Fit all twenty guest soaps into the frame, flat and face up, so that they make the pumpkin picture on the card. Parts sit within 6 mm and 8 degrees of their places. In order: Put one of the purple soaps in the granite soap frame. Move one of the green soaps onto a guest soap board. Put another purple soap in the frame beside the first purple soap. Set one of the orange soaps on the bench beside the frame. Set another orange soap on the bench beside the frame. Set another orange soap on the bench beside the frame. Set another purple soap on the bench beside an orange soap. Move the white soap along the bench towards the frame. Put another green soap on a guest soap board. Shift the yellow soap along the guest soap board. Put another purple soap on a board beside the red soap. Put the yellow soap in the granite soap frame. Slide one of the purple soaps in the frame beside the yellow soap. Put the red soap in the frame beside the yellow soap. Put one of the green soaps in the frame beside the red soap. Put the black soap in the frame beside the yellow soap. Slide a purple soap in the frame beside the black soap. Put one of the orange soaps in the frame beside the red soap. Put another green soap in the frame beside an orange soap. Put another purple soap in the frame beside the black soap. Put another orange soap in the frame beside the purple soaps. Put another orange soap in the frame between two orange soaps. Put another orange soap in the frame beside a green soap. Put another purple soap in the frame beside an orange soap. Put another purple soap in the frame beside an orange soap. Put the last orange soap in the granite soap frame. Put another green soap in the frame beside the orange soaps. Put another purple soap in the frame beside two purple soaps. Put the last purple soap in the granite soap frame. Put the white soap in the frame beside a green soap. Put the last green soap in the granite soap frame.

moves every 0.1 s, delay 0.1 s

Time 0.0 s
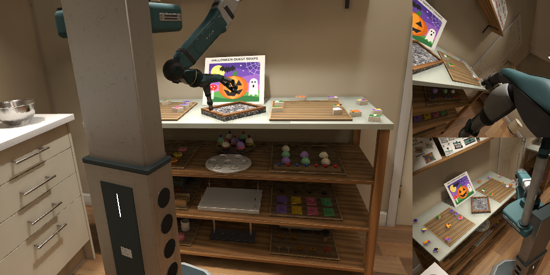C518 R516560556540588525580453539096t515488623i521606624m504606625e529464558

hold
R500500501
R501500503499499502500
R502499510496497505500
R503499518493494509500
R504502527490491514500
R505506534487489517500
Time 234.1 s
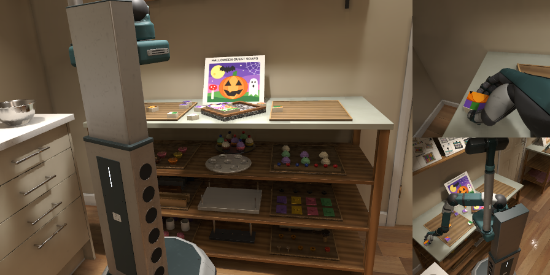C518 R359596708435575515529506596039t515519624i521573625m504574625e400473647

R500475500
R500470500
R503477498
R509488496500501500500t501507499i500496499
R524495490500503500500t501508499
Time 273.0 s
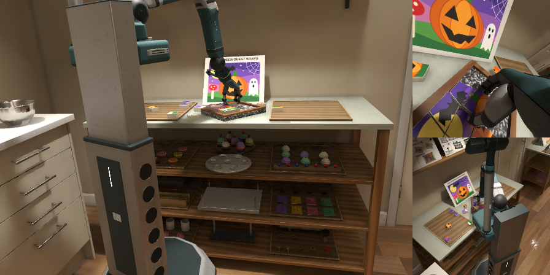C518 R530587663487599505584508554049t514514624i521578625m504578625e497449625

R502503502494500506500
R503503503491500510500t502506500i499496500m500497499
R503503502493500507500t500502500i500499500m500499500
Rt499499500i500501500m500501500
Rt499497500i500503500m500504500
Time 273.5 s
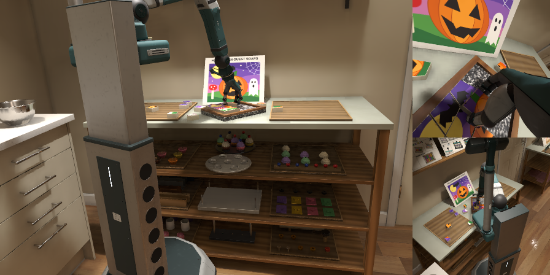C518 R530589664475597495582524552050t515513624i521578625m504578625e497450625

R500500500t499495500i500505500m500505500
Rt500493500i500507500m500507500
Rt501496500
hold
hold
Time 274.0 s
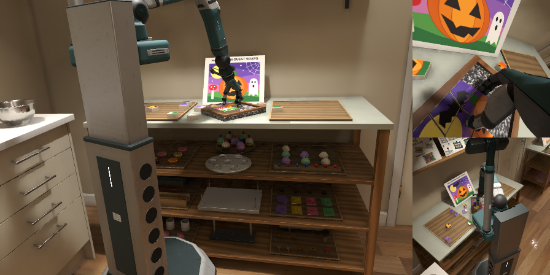C518 R531589664475597495582524552062t514507624i521585625m504585625e497450625

R500494499
R500487499
R498482500
R493483500501500500500t500503500i500499500
R479489503502500500500t500502500m500498500
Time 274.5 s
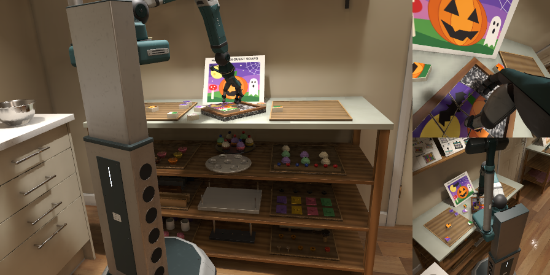C518 R530584664475597495582524552065t515507624i521586625m504587625e496446624

R463497507504499500500
R446501510506498500500i500499500
R434501512507497500500
R429500513508495501500
R427499514508494502500
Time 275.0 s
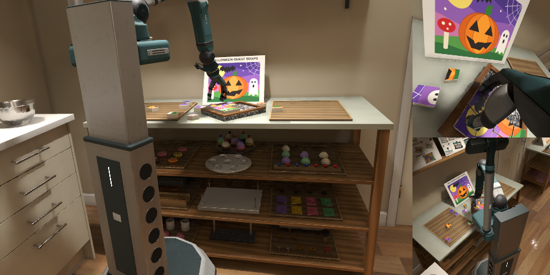C518 R512581668476597502581519555061t515509624i521585625m504585625e486440630

R426499512509494503500
R425500511509493503500
R425502511508492504500
R425503512508491505500
R426504513508491506500
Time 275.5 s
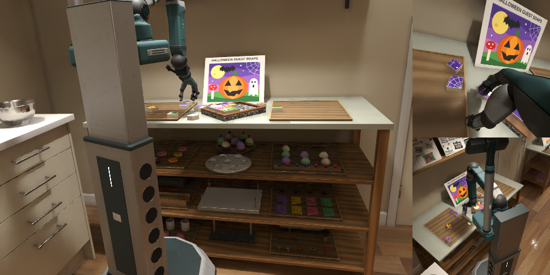C518 R469581675471595515572511569061t515509624i521585625m504585625e465441643

R429505512508491506500
R435507510507492506500
R444506509505493506500
R462505507503496505500
R479503505502498503500
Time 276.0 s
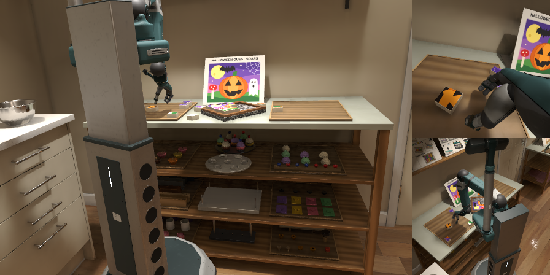C518 R435583682460589521560508580061t515509624i521585625m504585625e442448650

R491501502
hold
hold
hold
R495501506500499500500
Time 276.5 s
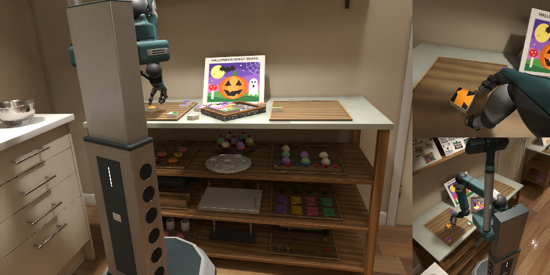C518 R429584683457587522558508581061t515509624i521585625m504585625e438449651

R490503512500497500500
R485507518500496500500
R483512520500496500500
R488518514
R495520505t500506500i500495500m500495500
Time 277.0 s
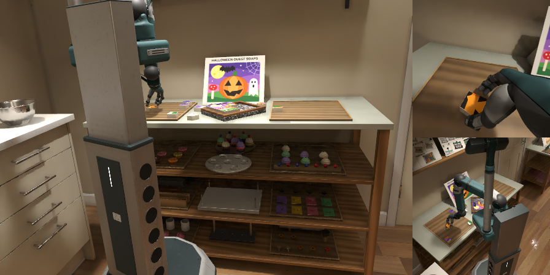C518 R422588691456588520553508584061t515509624i521585625m504585625e434453652

R500514500
R501506500i500495500m500495500
Rt500504500i500495500m500495500
R500500500t500504500i500495500m500495500
Rt500504500i500495500m500498500
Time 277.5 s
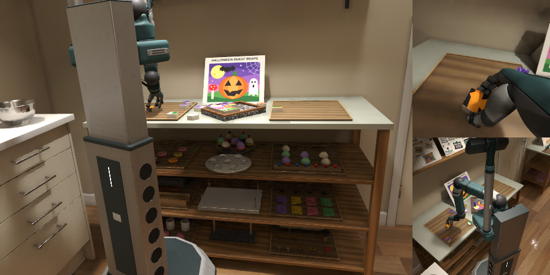C518 R422594692456587520553508584049t515515624i521579625m504579626e433459654

Rt500501500i500499500
Rt500505500i500498500m500498500
Rt500508499i500496499m500497499
hold
Rt500509499i500495499m500496499
R500499500
R500494500
R500486500t501508499
R500471500
R501457499
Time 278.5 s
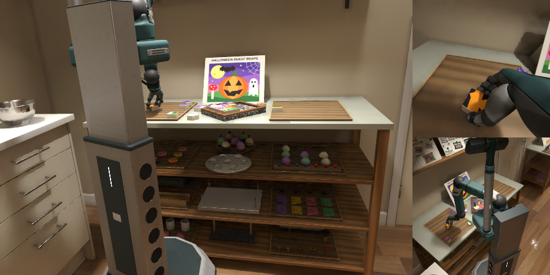C518 R422592692455587520553508584046t515516624i521576625m504577625e433456653

R503459498499499498500
R508469497498496495500
R521483493493490488500
R535494488488484482500
R547498483484479478500
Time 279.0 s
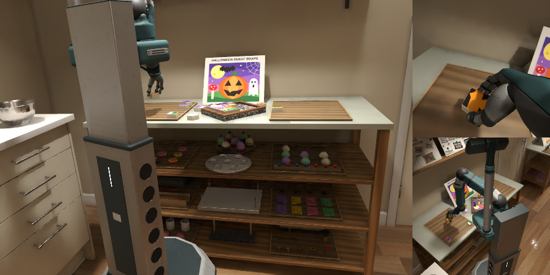C518 R427574690463592512548508588046t515516624i521576625m504577625e436437646

R554499479482474478500
R559499479480471480500
R561500479479469483500
R561501477479468487500
R561501474479468492500
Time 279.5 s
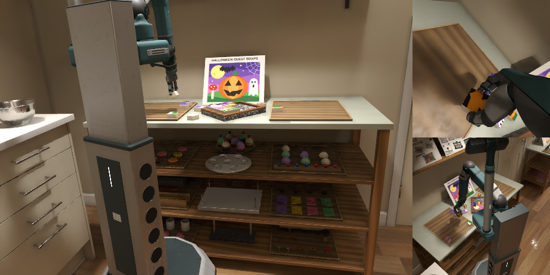C518 R457573677503596471507529595046t515516624i521576625m504577625e452430640

R562502473479467496500
R563503472480466500500
R561501470482467504500
R559499468484468508500
R558499466486468512500
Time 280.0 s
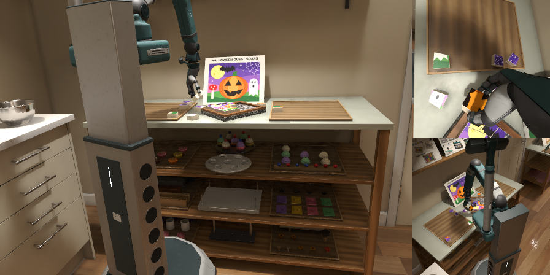C518 R490574661534580450456560567046t515516624i521576625m504577625e471434636

R557500465488469516500
R557501466491470519500
R556503467495471522500
R556509466499472524500
R556516466502474526500
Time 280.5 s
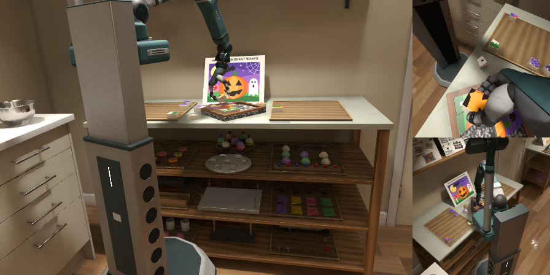C518 R522574640535583458413546517046t515516624i521576625m504577625e494445626

R554522469505477526500
R549525474508480524500
R535525482507486517500
R519522490505492510500
R507515497503496504500
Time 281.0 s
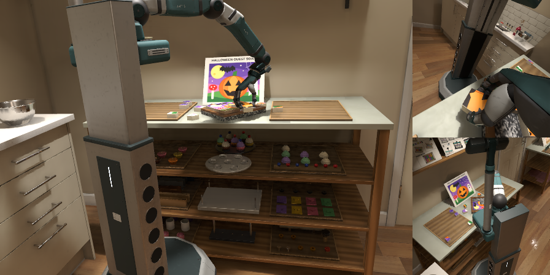C518 R549585623508597477402503482046t515516624i521576625m504577625e512476611

R501508501
R499503502
hold
hold
hold
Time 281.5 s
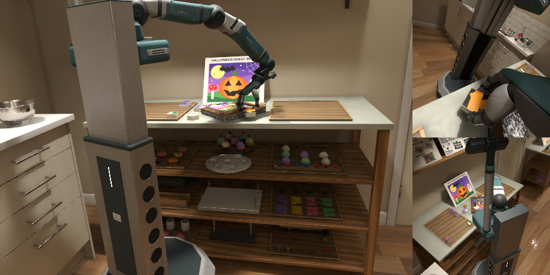C518 R550589622505598480402500478046t515516624i521576625m504577625e513484610

R500501500
R500503500
R500506500
R500509500t500506500i500496500m500497500
R500507500t500502500i500499500m500499500
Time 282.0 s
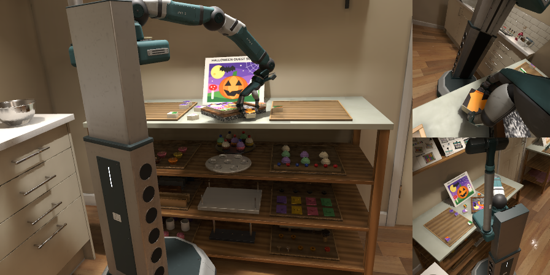C518 R550591623505598480402500478046t515516624i521576625m504577625e513486610

R500503500t500499500i500501500m500501500
Rt500497500i500503500m500503500
Rt500495500i500505500m500505500
R500500500t500491500i500509500m500509500
Rt500494500m500507500
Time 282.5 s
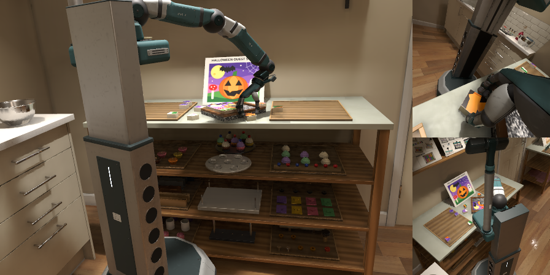C518 R550592623505598480402501478055t515512624i521581625m504581626e512488610

hold
R500498500
R500492500
R500485499
R500478499499501500500
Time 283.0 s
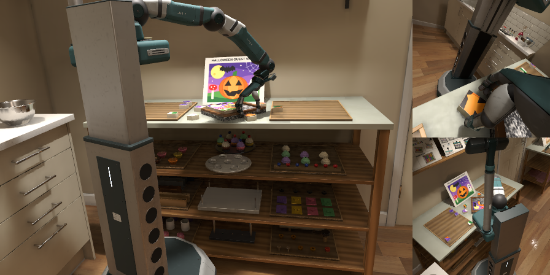C518 R550591623505598480402501478065t515507624i522587625m504587626e512486610

R499478499498504497500t500503500i500498500m500499499
R499487499496510492500t500507500i499496500m500498499
R498496499493518486500t500501500i500499500m500498500
R498500499490527480500
R497501499490535476500i500501500
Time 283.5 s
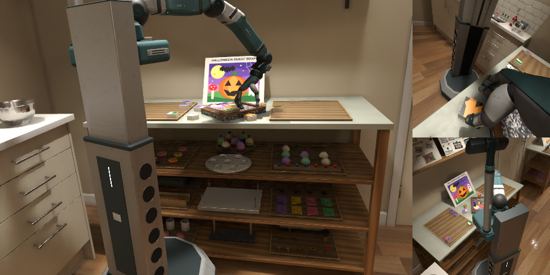C518 R550583622515594470401516498059t515510624i521584625m504585625e513472610

R498501497492539476500
R499500496494541477500
R501500495496544478500
R501500495499545479500
R502500495501546480500
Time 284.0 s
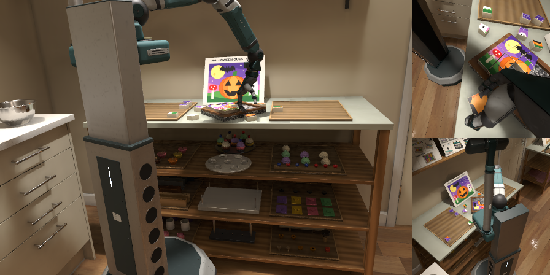C518 R549583620520580444435553553061t515509624i521585625m504585625e511458610

R502499495503547482500
R502499494506548483500
R502499493508548484500
R501498493511549486500
R501499493513549487500
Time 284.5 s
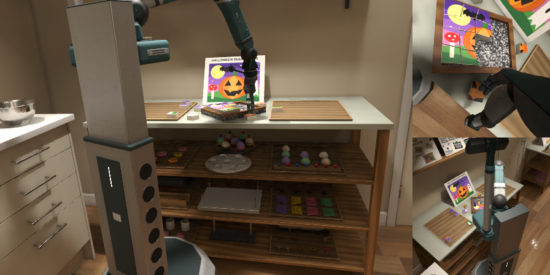C518 R549583617490584446528554579061t515508624i521585625m504585625e510447604

R500501493516548488500
R499502492518547488500
R499503491521546489500
R498504491522543491500
R498505492521537492500
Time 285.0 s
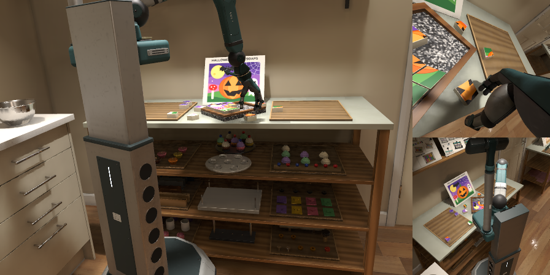C518 R549584614481598493592521533062t515508624i521585625m504585625e511442597

R498504493517527494500
R499502496511516496500
R500500498505508498500
hold
R500501500500500500500
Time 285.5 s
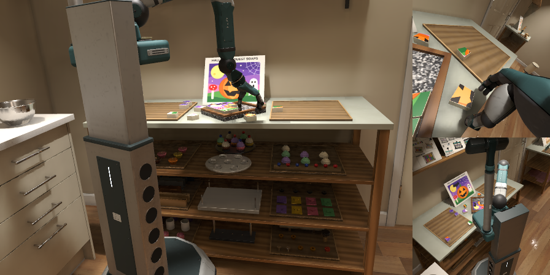C518 R548585613491597521600509501062t515508624i521585625m504585625e513445595

hold
R500500500
R501500502
R502500508500499500500
R504503514500497500500
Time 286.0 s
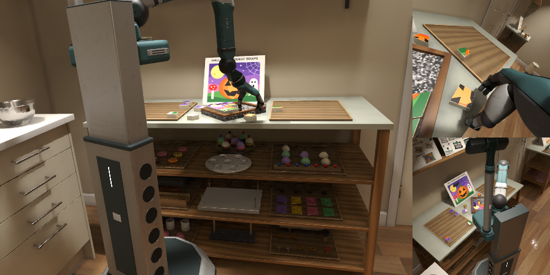C518 R549586614491597521600509501062t515508624i521585625m504585625e513445595

R506510520500496500500
R506516520500496500500
R504518512
R501517505
R500511501
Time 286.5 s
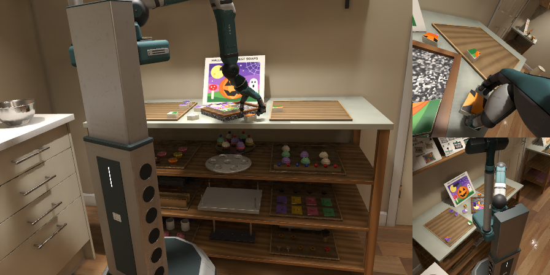C518 R551593622490597520599509507062t515508624i521585625m504585625e513452600

R499505499t500505500i500495500m500495500
R500502499
Rt500505500i500495500m500495500
R500501500t500504500i500495500m500495500
Rt500504500i500495500m500495500
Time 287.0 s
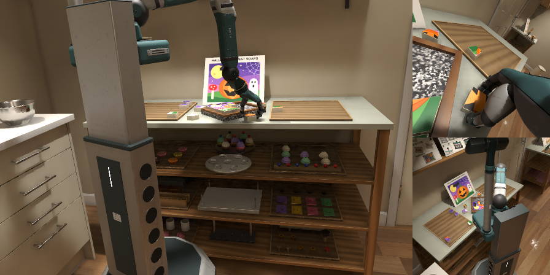C518 R551595622490597520599509507051t515513624i521580625m504580626e514455600

Rt500504500i500495500m500495500
Rt500500499i500499500m500499500
Rt500505500i500498500
Rt500509499i500496499m500498499
hold
Rt500509499i500495499m500496499
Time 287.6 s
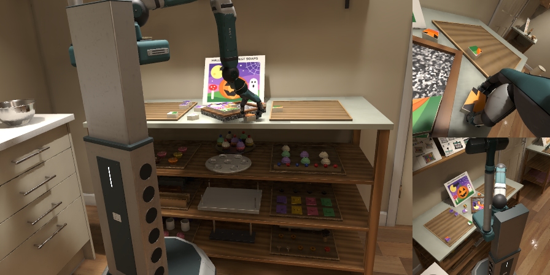C518 R551595622490597520599509507046t515515624i521576625m504577625e514455600

Rt500505500i500497500m500497500
Rt500501500i500499500m500499500
Rt500498500i500502500m500502500
Rt500496500i500504500m500504500
Rt500492500i500509500m500509500
hold
Rt500496500
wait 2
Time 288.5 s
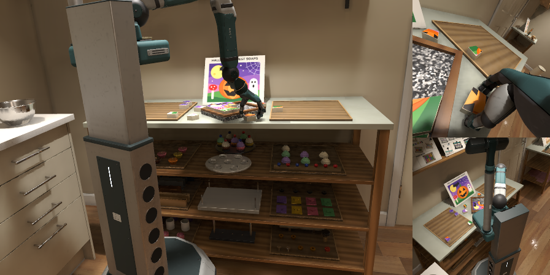C518 R551595622490597520599509507064t515507625i521586625m504586626e514455600

R500499500
hold
R500499500
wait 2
R500494501
R500488501
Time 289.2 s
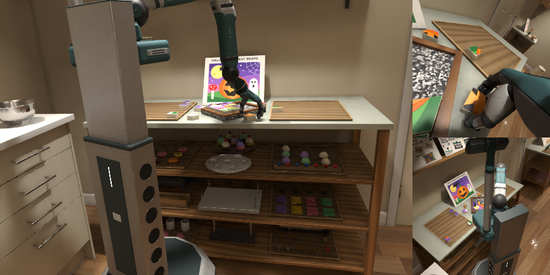C518 R551595622490597520599509507064t515507625i521586625m504586626e514455600

R500482499
R499479495500501500500t500501500i500499500m500499500
R497484485500503500500t500502500
R495493476500505500500
R495498478500504500500
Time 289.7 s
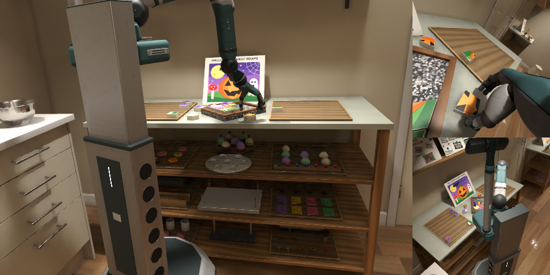C518 R550586617491597520600509504063t515508624i521585625m504586626e512447598

R497500485500503500500
R498500492
hold
hold
hold
R502501507500499500500
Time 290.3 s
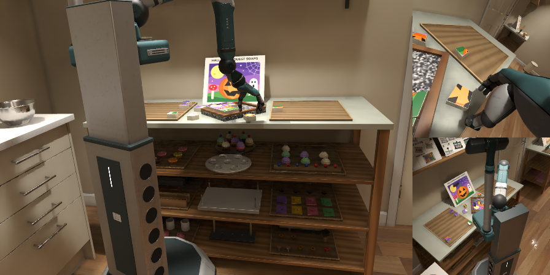C518 R549586612492597521600508500062t515508625i521585625m504585626e513445594

R504502514501498500500
R505507521501497500500
R505513525501497500500
R503519517501498500500
R501520507t500504500i500494500m500495500
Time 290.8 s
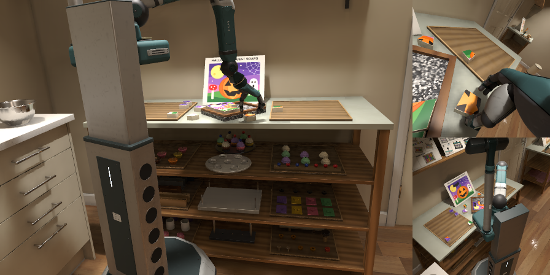C518 R551589620491597522600509504062t515508625i521585625m504585626e513449599

R500513501
R499505500t500504500i500495500m500495500
Rt500504500i500495500m500494500
R500501500t500504500i500495500m500494500
Rt500504500i500495500m500494500
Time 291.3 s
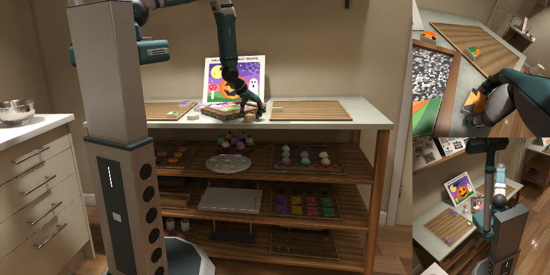C518 R551595622491597522600508505051t515513625i521578625m504579626e514455600

Rt500499500i500500501m500499500
Rt500504499i500499500m500499499
Rt501509499i500496499m500498499
hold
Rt500509499i500494499m500496499
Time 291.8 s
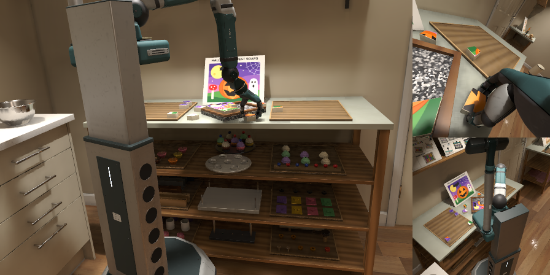C518 R551595622491597522600508505047t515514624i521576625m504576625e514455600

Rt500506500i500496500m500497500
R500499500t500502500i500499500m500499500
Rt500499500i500501500m500501500
Rt500497500i500503500m500504500
Rt500495500i500505500m500506500
Rt500493500i500509500m500509500
